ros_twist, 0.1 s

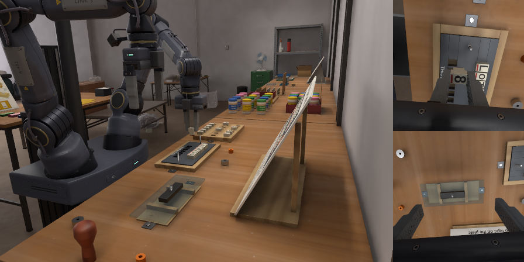R 422 -216 255, 0 0 -100, 0 100 0, 110. L 384 141 91, 0 1 -100, 100 -1 0, 24. Base. Camera 798 -829 361, -37 89 -26, 93 37 -4

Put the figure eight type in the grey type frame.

right_twist: {linear: {x: 0.001, y: -0.004, z: -0.001}, angular: {x: 0.00, y: 0.00, z: 0.00}}
right_gripper: {position: 0.110}
left_twist: {linear: {x: -0.032, y: -0.235, z: -0.003}, angular: {x: 0.00, y: 0.00, z: 0.00}}
left_gripper: {position: 0.013}
cmd_vel: {linear: {x: 0.000, y: 0.000}, angular: {z: 0.00}}
